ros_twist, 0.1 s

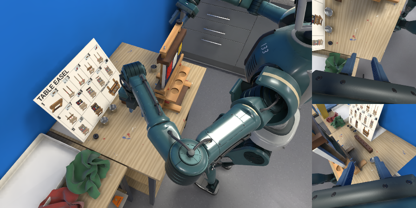R 572 -121 288, 19 75 -63, 97 -26 -2, 52. L 395 394 260, 0 0 -100, -97 -25 0, 40. Base. Camera 89 699 921, 34 -46 -82, -80 -60 1

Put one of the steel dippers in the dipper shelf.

right_twist: {linear: {x: 0.079, y: 0.043, z: -0.189}, angular: {x: -0.30, y: 0.12, z: -0.17}}
right_gripper: {position: 0.052}
left_twist: {linear: {x: 0.000, y: 0.000, z: 0.000}, angular: {x: 0.00, y: 0.00, z: 0.00}}
left_gripper: {position: 0.040}
cmd_vel: {linear: {x: 0.000, y: 0.000}, angular: {z: 0.00}}
